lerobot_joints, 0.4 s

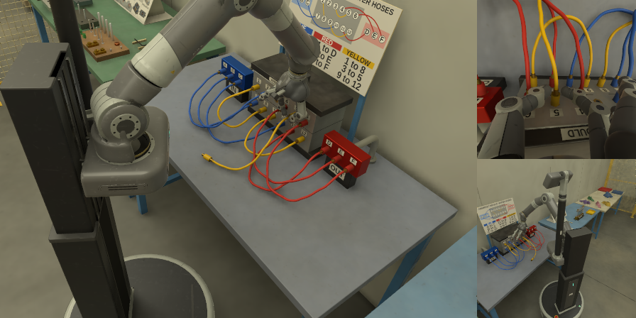R joints -18 42 15 95 -15 46 -103, 573 334 171, 1 16 -99, -53 84 14, 17, tips 0 -22 175, 30 114 165, 0 19 177, -30 119 162. Torso joints 866. Base. Camera 228 -830 1026, 11 73 -67, 99 -11 5
{"j1.pos": -18.3, "j2.pos": 42.1, "j3.pos": 15.0, "j4.pos": 94.6, "j5.pos": -14.9, "j6.pos": 45.9, "j7.pos": -102.6, "grip.pos": 11, "thumb_x.pos": 0.0, "thumb_y.pos": -21.6, "thumb_z.pos": 175.3, "index_x.pos": 30.3, "index_y.pos": 114.4, "index_z.pos": 165.1, "middle_x.pos": 0.0, "middle_y.pos": 18.7, "middle_z.pos": 176.9, "ring_x.pos": -30.3, "ring_y.pos": 118.7, "ring_z.pos": 161.6, "t1.pos": 866.0, "forward.pos": 0.0, "left.pos": 0.0, "turn_left.pos": 0.0}

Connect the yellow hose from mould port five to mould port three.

{"j1.pos": -21.2, "j2.pos": 32.6, "j3.pos": 12.8, "j4.pos": 104.1, "j5.pos": -12.9, "j6.pos": 44.9, "j7.pos": -91.2, "grip.pos": 19, "thumb_x.pos": 0.0, "thumb_y.pos": -27.6, "thumb_z.pos": 175.3, "index_x.pos": 30.3, "index_y.pos": 124.4, "index_z.pos": 156.9, "middle_x.pos": 0.0, "middle_y.pos": 25.7, "middle_z.pos": 177.9, "ring_x.pos": -30.3, "ring_y.pos": 124.3, "ring_z.pos": 156.7, "t1.pos": 865.9, "forward.pos": 0.1, "left.pos": 0.0, "turn_left.pos": 0.0}
